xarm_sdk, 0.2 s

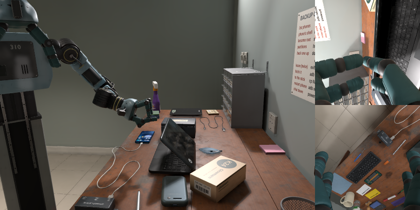R 550 18 410, 0 0 -100, 0 100 0, 112, tips 19 -66 131, 19 66 131, -19 66 131, -19 -66 131. L 443 437 170, 65 65 -39, -27 -28 -92, 0, tips 1 -1 133, 19 -13 105, -19 -13 106, -19 13 106. Camera 1145 -33 416, -80 56 -22, 58 81 -4
right.set_servo_cartesian([550.4, 18.3, 409.5, -179.9, -0.1, -179.9])
right.set_gripper_position(850)
right.move_thumb(18.6, -65.8, 131.2)
right.move_index(18.6, 65.7, 131.2)
right.move_middle(-18.6, 65.7, 131.2)
right.move_ring(-18.6, -65.7, 131.2)
left.set_servo_cartesian([442.6, 437.1, 170.0, -112.7, -0.1, -44.9])
left.set_gripper_position(0)
left.move_thumb(0.7, -0.9, 132.5)
left.move_index(18.6, -12.7, 105.2)
left.move_middle(-18.6, -12.9, 105.6)
left.move_ring(-18.6, 12.6, 105.7)

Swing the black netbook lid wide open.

right.set_servo_cartesian([550.7, 18.3, 409.5, -180.0, -0.1, -179.9])
left.set_servo_cartesian([441.3, 441.8, 135.5, -107.5, 0.0, -45.1])
left.move_thumb(1.0, -1.1, 132.0)
left.move_index(18.6, -13.4, 105.5)
left.move_middle(-18.6, -13.2, 105.2)
left.move_ring(-18.6, 13.0, 106.3)
